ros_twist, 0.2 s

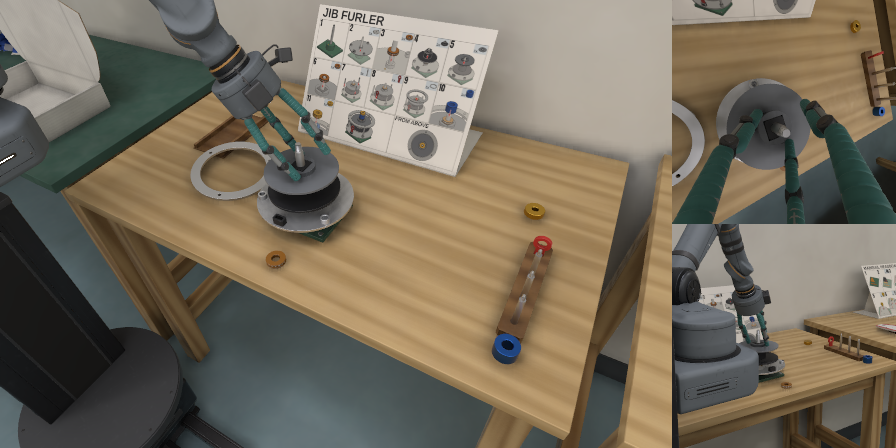R 497 436 142, 42 23 -88, 77 42 48, 68. Base. Camera 921 -99 631, -40 59 -70, 86 51 -6

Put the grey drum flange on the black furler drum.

twist: {linear: {x: 0.001, y: 0.003, z: 0.009}, angular: {x: 0.00, y: 0.00, z: 0.00}}
gripper: {position: 0.080}
cmd_vel: {linear: {x: 0.000, y: 0.000}, angular: {z: 0.00}}
